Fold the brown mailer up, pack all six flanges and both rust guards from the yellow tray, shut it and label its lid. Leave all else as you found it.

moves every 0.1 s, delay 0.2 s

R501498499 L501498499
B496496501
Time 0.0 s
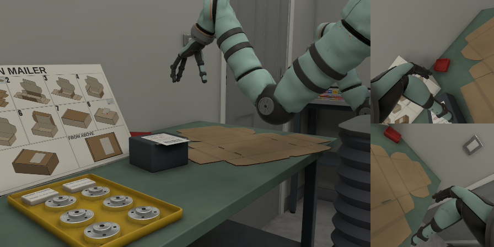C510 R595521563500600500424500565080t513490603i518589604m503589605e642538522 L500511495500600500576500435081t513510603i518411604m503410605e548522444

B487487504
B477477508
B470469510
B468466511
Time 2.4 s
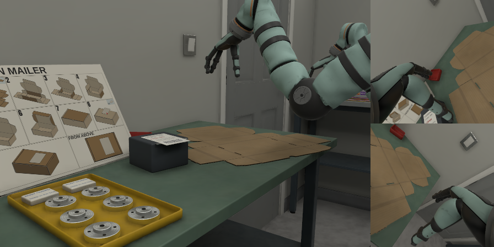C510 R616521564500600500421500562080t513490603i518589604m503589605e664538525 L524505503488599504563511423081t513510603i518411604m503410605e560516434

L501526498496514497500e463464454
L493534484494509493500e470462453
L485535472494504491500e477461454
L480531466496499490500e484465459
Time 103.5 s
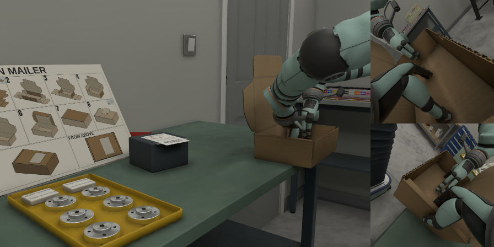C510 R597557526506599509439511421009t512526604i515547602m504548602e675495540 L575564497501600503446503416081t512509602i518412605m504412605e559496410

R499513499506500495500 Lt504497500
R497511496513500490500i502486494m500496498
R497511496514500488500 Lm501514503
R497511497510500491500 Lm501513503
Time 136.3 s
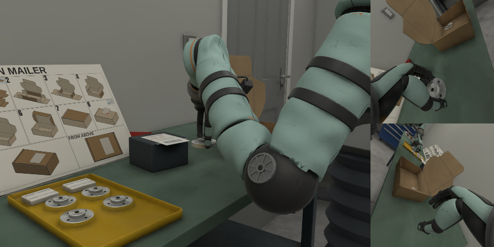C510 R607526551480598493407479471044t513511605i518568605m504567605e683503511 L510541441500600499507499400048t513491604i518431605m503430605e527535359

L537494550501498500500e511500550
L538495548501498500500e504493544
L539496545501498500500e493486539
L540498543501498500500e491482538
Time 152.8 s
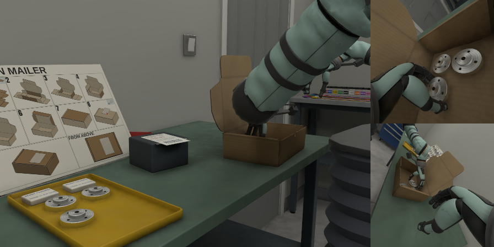C510 R607525551480598493407479471044t513511605i518568605m504567605e683504511 L551563511500600500520500402054t511495604i518427605m503428605e531517418

Li500500499m501490499
L500497499i500502500
L499492499t500499500i500501500
L499481500
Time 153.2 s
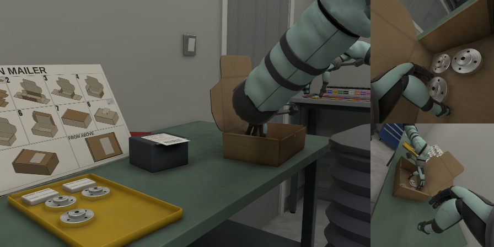C510 R607525551480598493407479471044t513511605i518568605m504567605e683504511 L551563511500600500520500402070t512501604i518420605m504417605e531517418

L500466500m499498500
L498457493m499500500
L492456481m500503501e481493493
L483465466m500506501e469495480
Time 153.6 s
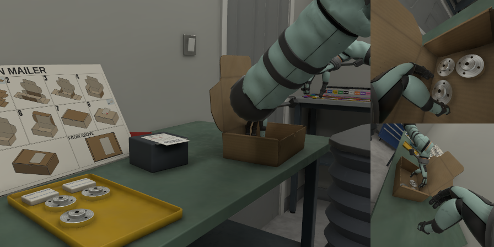C510 R607526552480598493407479471044t513511605i518568605m504567605e683504511 L551553511500600500520500402071t512501604i518421605m504413604e528515418

L474480451500499500500m500507501e465502463
L469491441m500505500e467507451
L469494438499499500500e470506447
L468494438499498500500
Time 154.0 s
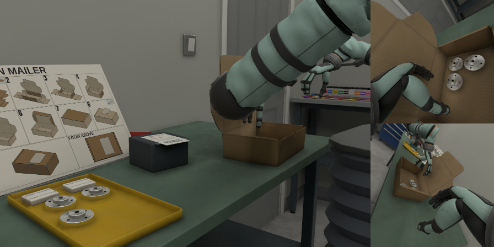C510 R607525552480598493407479471044t513511605i518568605m504567605e683503511 L542541495500600501521501402068t512500604i518421605m504419606e514515403

L466495439
L462496441498499499500
L457498444
L454500447499499500500
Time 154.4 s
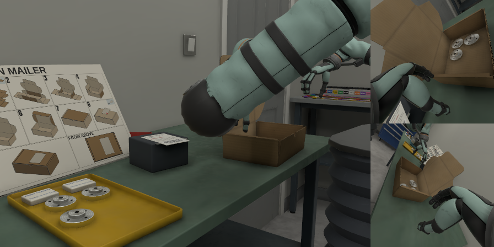C510 R607525551480598493407479471044t513511605i518568605m504567605e683504511 L528539468500600501523501403067t512500604i518421605m504421605e503515376

L452500447499498500500
L452500447
L453500448499499500500e504471441
L453500448e509470446
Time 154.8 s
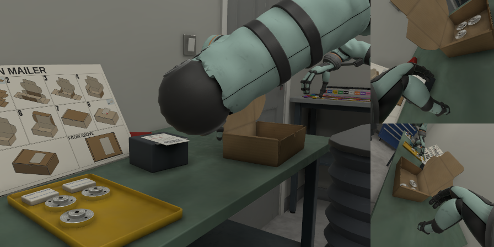C510 R607525551480598493407479471044t513511605i518568605m504567605e683504511 L511539448500600500524500403067t512500604i518421605m504421605e500508354

L454500448500498501500
L455500447
L456500447
L456501449499499500500e512471474
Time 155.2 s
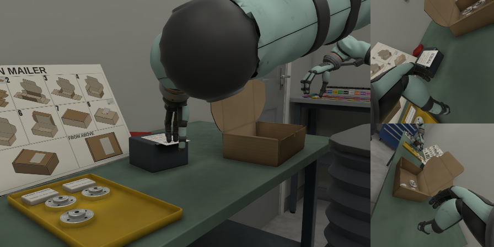C510 R607525551480598493407479471044t513511605i518568605m504567605e683504511 L490540425500600500526500403067t512500604i518421605m504421605e504493329

L455502453e511485482
L453508459499499500500e506501493
L449518467e501521505
L456520477e498526511
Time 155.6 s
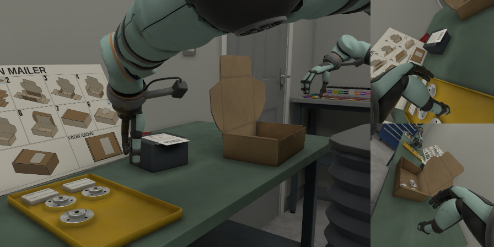C510 R607525551480598493407479471044t513511605i518568605m504567605e683504511 L470540403500600500527500404067t512500604i518421605m504421605e509481317

L471515487e497519511
L485509494e497510508
L496503498500500501500
hold
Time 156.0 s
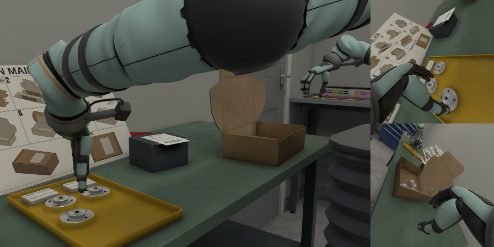C510 R607525551480598494407479471044t513511605i518568605m504567605e683504511 L452548392501600500528500404067t512500604i518421605m504421605e508489320

hold
hold
L500507500
L499516500
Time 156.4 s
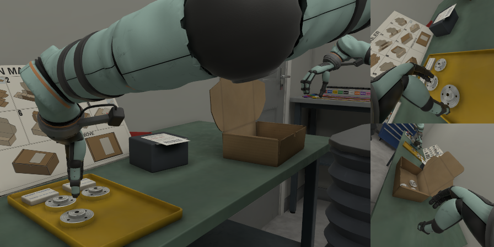C510 R607525551480598494407479471044t513511605i518568605m504567605e683503511 L451549391500600500528500404067t512500604i518421605m504421605e508490321

L500521500
L500522500
L501519501
L501514501
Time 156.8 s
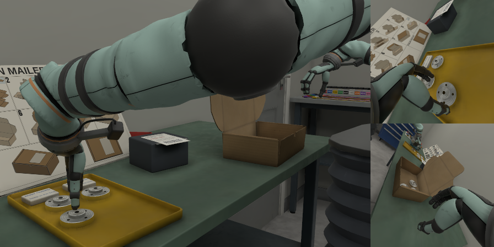C510 R607525551480598494407479471044t513511605i518568605m504567605e683504511 L450556391501600500528500404067t512500604i518421605m504421605e509497324

L501509499
L501506499
hold
hold
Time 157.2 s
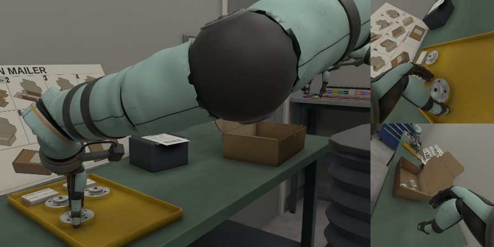C510 R607525551480598494407479471044t513511605i518568605m504567605e683504511 L450563392500600500528500404067t512500604i518421605m504421605e509500325

hold
Lt500494500i500505500m500506500
Lt500488500i500511500m500511500
Lt500488500i500512500m500512500
Lt500493500i500512500m500512500
Li500503500m500501500
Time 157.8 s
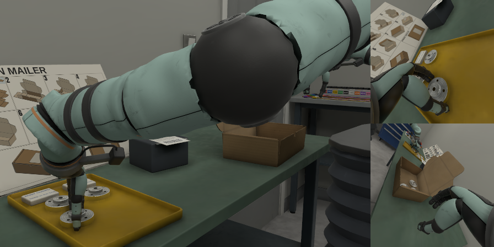C510 R607525551480598494407479471044t513511605i518568605m504567605e683504511 L450563392500600500528500404058t513496604i518426605m504426605e509500325

Lt501481498i499510499m500504499
Lt502467493i499517497m500507498
Lt503464491i499521496m500509498
L500499500t503464490i499523495m500512497
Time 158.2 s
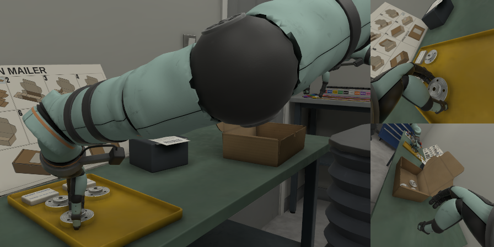C510 R607525551480598494407479471044t513511605i518568605m504567605e683504511 L450563392500600500528500404051t512494604i518430606m504431605e509500325

Lt503465491i499524495m500513497
hold
hold
hold
L501497499
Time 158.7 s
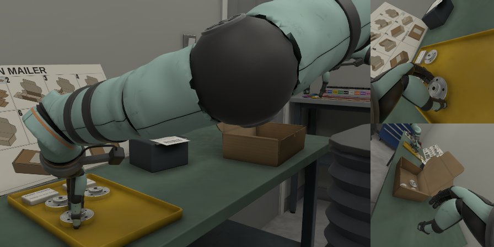C510 R607525551480598494407479471044t513511605i518568605m504567605e683504511 L450563392500600500528500404048t512491605i518430605m503431605e509500325

L501494499
L501487499
L502478499
L507466499
L514459501
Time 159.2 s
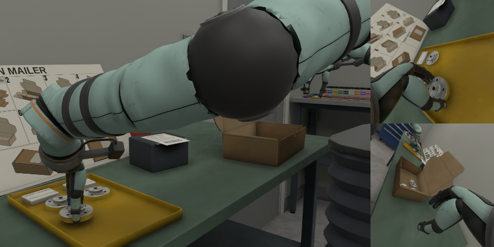C510 R607525551480598494407479471044t513511605i518568605m504567605e683504511 L450560392500600500528500404048t512491605i517430605m503431605e509499324

L526462509
L537471518
L545479526500501500500
L549485531
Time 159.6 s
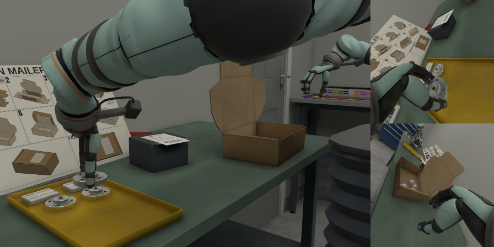C510 R607525551480598494407479471044t513511605i518568605m504567605e683503511 L458545394500600500528500404048t512491605i517430605m503431605e509487318

L549490535500502499500
L548493538e492513513
L545494542501501499500e490526520
L541495545e487531529
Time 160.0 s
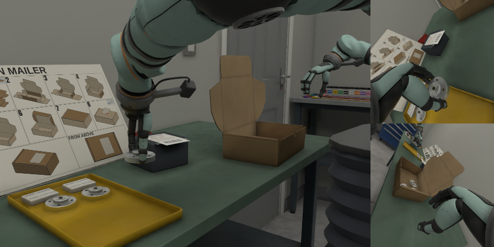C510 R607525551480598494407479471044t513511605i518568605m504567605e683503511 L481540411500600499526499404048t512491605i517430605m503431605e507482320

L541497546501501500500e487535537
L542497546e489536542
L541497546501501499500e491534548
L539497546e494530553
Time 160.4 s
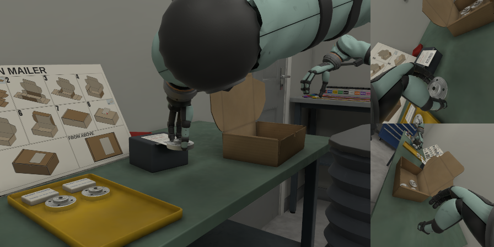C510 R607525551480598494407479471044t513511605i518568605m504567605e683504511 L499539431500600499526500403048t512491605i517430605m503431605e502497335

L538497546500502500500e497526557
L537496545
L538496545501501500500
L538496544
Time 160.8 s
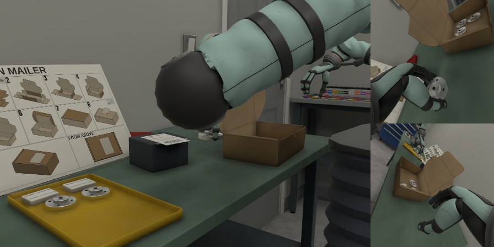C510 R607525551480598494407479471044t513511605i518568605m504567605e683503511 L513539450500600499524499403048t512491605i517430605m503431605e500507353

L539498544501501500500
L540500543
L542501542501501500500t502465490
L542501541501502499500
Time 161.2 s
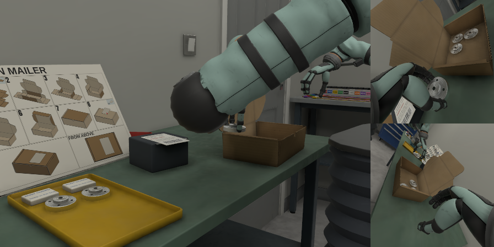C510 R607526551480598493407479471044t513511605i518568605m504567605e683503511 L532539473500600499523500403048t512491605i517430605m503431605e505514386

L542501541
L542502540500501500500
L541504536501501500500
L537509532
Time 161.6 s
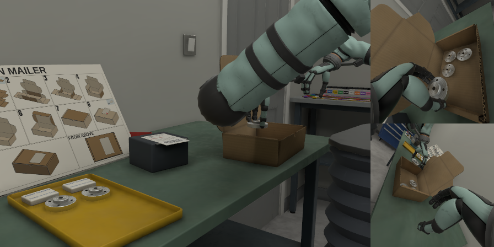C510 R607526552480598494407479471044t513511605i518568605m504567605e683503511 L551540492500600499521499402048t512491604i518430605m503431605e517515408

L525521522501501499500
L513532512
L505536504
L501534498
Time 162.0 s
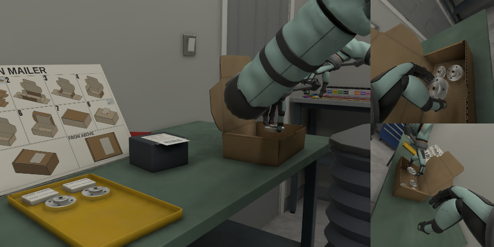C510 R607526552480598493407479471044t513511605i518568605m504567605e683503511 L562548502500600499520499402048t512491604i518430605m503431605e527515417

L498526496501500500500
L497518497
L498509498
L500503498
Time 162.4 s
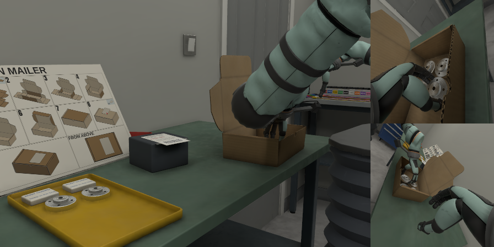C510 R607525551480598493407479471044t513511605i518568605m504567605e683503511 L563562503500600500519500402048t512491604i518430605m503431605e530519415

L500500498
hold
hold
hold
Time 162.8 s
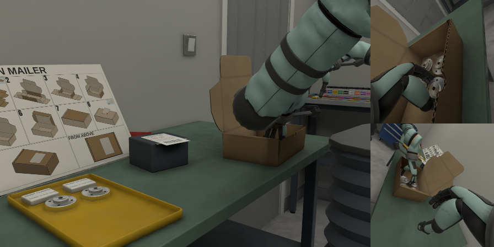C510 R607526551480598493407479471044t513511605i518568605m504567605e683503511 L563563503500600500520500402048t512491604i518430605m503431605e531520415

hold
hold
L499497498
hold
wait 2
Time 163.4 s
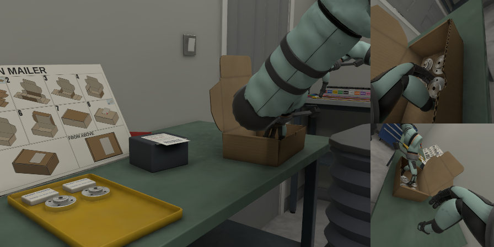C510 R607526551480598493407479471044t513511605i518568605m504567605e683503511 L563563503500600500520500402048t512491604i518430605m503431605e530520414

L500499499t501482497i500512498m501506499
Lt501500500i500501500m500501500
Lt500501500i500499500m500499500
Lt500501500i500498500m500498500
Lt500501500i500498500m500497500
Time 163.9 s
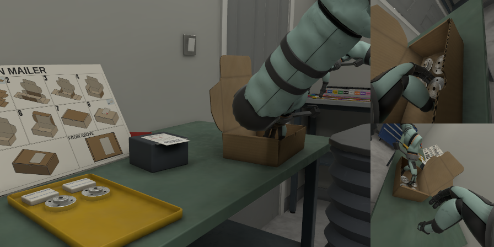C510 R607525551480598493407479471044t513511605i518568605m504567605e683503511 L563563503500600500520500402051t512493604i518430605m503431605e531520414

Lt500501500i500497500m500497500
Lt500508500i500492500m500490500
Li500491500m500487500
Lt501505500i500495500m500486500
Lm500490499
L500496498t501499500i500501500
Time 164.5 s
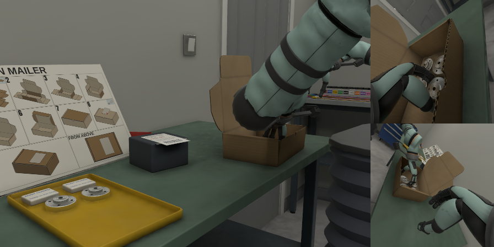C510 R607525551480598493407479471044t513511605i518568605m504567605e683503511 L563563503500600500520500402066t512500604i518421605m503422605e531520414

L500492498m500498499
L500481498m500501500
L501467498m500505501e494490507
L496458494m500507501
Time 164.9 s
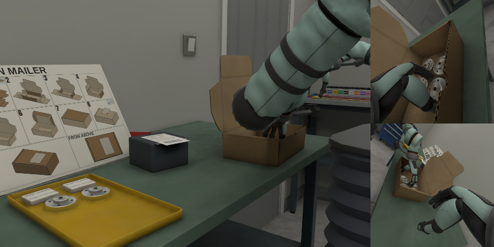C510 R607526551480598493407479471044t513511605i518568605m504567605e683503511 L563562503500600500519500402072t513501604i518421605m503412604e530519414

L487457486500501500500m500507501
L476466474500502500500
L464480462499504500500
L455490454499504500500
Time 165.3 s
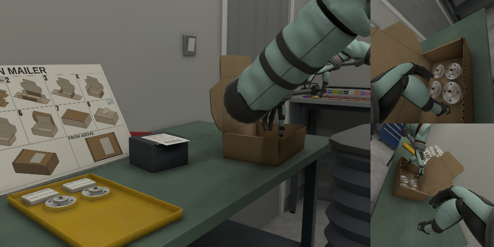C510 R607526552480598493407479471044t513511605i518568605m504567605e683503511 L560546500500600500519500402068t513500604i518421605m503418605e525516414

L450494453499504500500
L449494453499505500500
L449493452499505500500
L449494452499504500500
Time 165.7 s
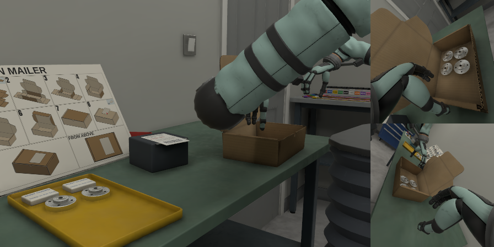C510 R607525551480598493407479471044t513511605i518568605m504567605e683504511 L539540479500600501512501401067t513500604i518421605m503420606e507515389

L448497453499505500500
L448500455499505500500
L448501457500505500500
L447501457500505500500
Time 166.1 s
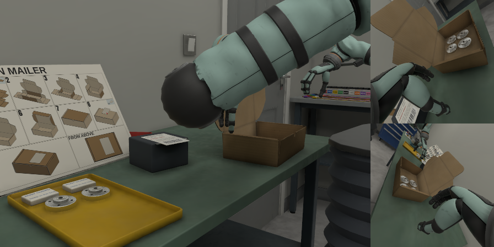C510 R607525551480598493407479471044t513511605i518568605m504567605e683504511 L517538459500600500505500400067t513500604i518421605m503420606e498506363

L445501457499505500500e500477456
L445501457499505500500e503480464
L446501458500506500500e504482470
L447503461500505500500e503488480
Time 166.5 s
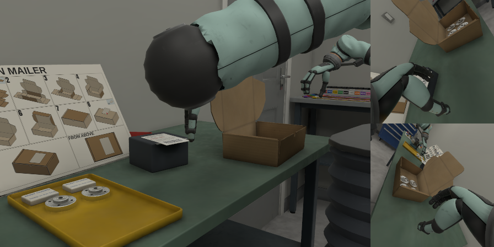C510 R607525551480598493407479471044t513511605i518568605m504567605e683503511 L497539443500600500498500400067t513500604i518421605m503421606e497499347

L445507467499504500500e502497492
L444512475499503501500
L443517483
L452518490
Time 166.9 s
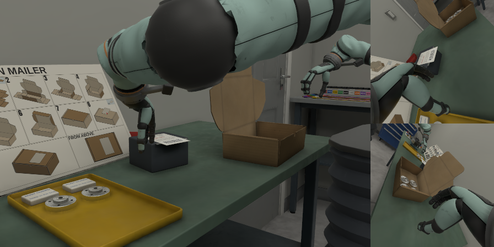C510 R607525551480598494407479471044t513511605i518568605m504567605e683504511 L470542425501600500490500401067t513500604i518421605m503421606e499494339

L469513495
L484507497
hold
hold
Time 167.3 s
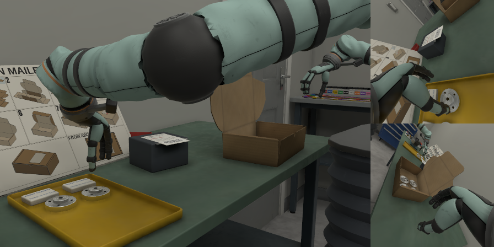C510 R607525551480598494407479471044t513511605i518568605m504567605e683504511 L452548421501600500489501401067t513500604i518421605m503421606e497498346

L501499500
L500499500500500500500
hold
hold
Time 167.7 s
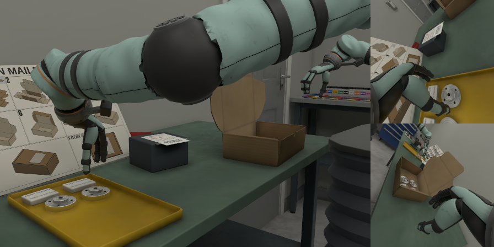C510 R607525551480598494407479471044t513511605i518568605m504567605e683504511 L451549420500600500489500401067t513500604i518421605m503421606e497498347

hold
hold
L502498500
hold
hold
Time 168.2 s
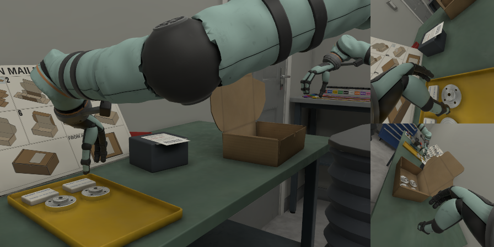C510 R607525551480598494407479471044t513511605i518568605m504567605e683504511 L451549420500600500489500401067t513500604i518421605m503421606e497498347

hold
L501507499
L502516498
L502521498
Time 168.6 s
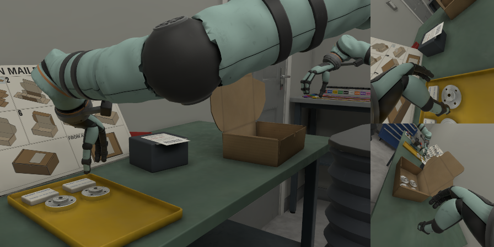C510 R607525551480598494407479471044t513511605i518568605m504567605e683504511 L451549421500600500489500401067t513500604i518421605m503421606e497498347

L501522499
L501519499
L501514498
L501509498
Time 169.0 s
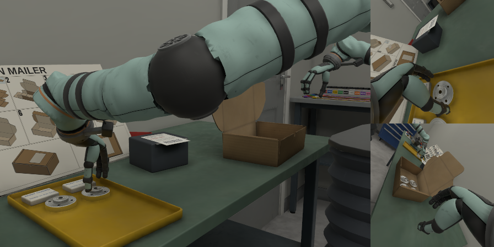C510 R607525551480598494407479471044t513511605i518568605m504567605e683504511 L451559420501600500489500401067t513500604i518421605m503421606e498503349

L501505499
L501502500
hold
L500499499
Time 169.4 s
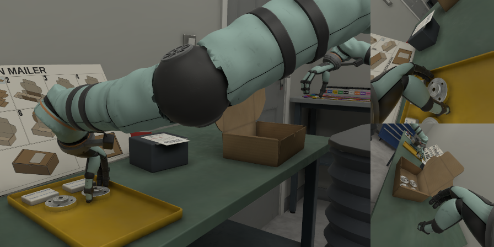C510 R607525551480598494407479471044t513511605i518568605m504567605e683504511 L451563420500600500489500401067t513500604i518421605m503421606e499505350

hold
Lt500496500i500503500m500503500
Lt500491500i500508500m500508500
Lt500487500i500512500m500512500
Lt500488500i500512500m500512500
Lt500501500m500512500
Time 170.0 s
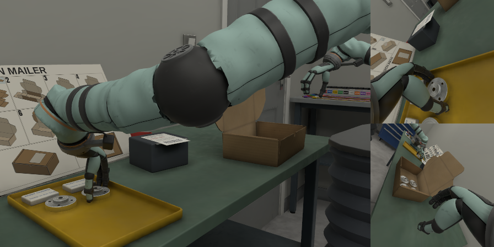C510 R607525551480598493407479471044t513511605i518568605m504567605e683504511 L451563420500600500489500401054t513494604i518428605m503427605e500505350

Lt500494500i499503500m500501500
Lt501478498i499510499m500504499
Lt502463492i499516497m500506498
Lt503463491i500520497m500509498
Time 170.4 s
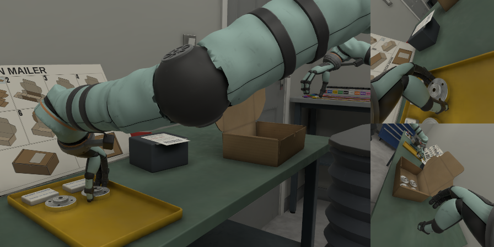C510 R607525551480598493407479471044t513511605i518568605m504567605e683504511 L451563420500600500489500401051t513495604i518431606m503431606e500505350

Lt503464490i499522495m500512497
Li499523495
Lm501513497
Lt502465490
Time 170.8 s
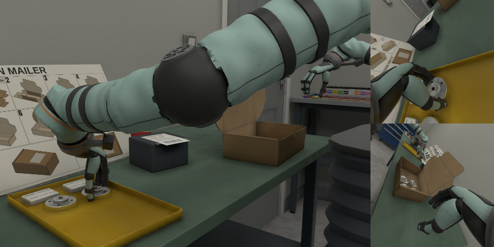C510 R607525551480598494407479471044t513511605i518568605m504567605e683504511 L451563420500600500489500401048t513490605i518430605m503430605e499505350

hold
L501497499
L501494499
L501485499
L503475498
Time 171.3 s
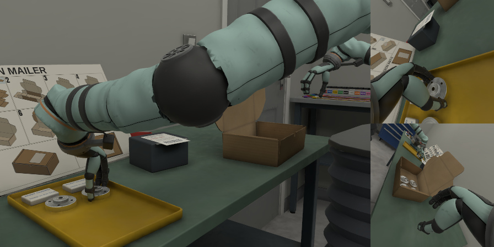C510 R607525551480598493407479471044t513511605i518568605m504567605e683504511 L451563420500600500489500401048t513491605i518430605m503430605e499505350

L508464498
L515458500
L529464505500499500500
L543473510500498500500
